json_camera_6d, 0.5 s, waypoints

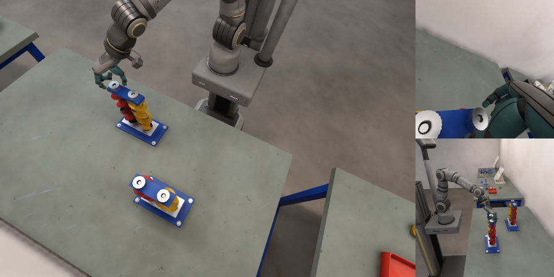R -300 -172 592, -8 42 90, -95 24 -20, 32, tips 12 9 105, 13 70 105, 5 37 62. Base. Camera 1502, 8 -42 -90
{"arm": {"position": [-0.300, -0.172, 0.592], "rotation": [0.300, 0.874, -0.383, -0.951, 0.240, -0.196], "gripper": 0.032, "thumb": [0.012, 0.009, 0.105], "index": [0.013, 0.070, 0.105], "middle": [0.005, 0.037, 0.062]}, "base": [0.000, 0.000, 0.000]}

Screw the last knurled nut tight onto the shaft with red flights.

{"arm": {"position": [-0.263, -0.218, 0.523], "rotation": [0.409, 0.839, -0.358, -0.909, 0.342, -0.237], "gripper": 0.041, "thumb": [0.013, 0.003, 0.104], "index": [0.013, 0.076, 0.105], "middle": [0.005, 0.037, 0.062]}, "base": [0.000, 0.000, 0.000]}
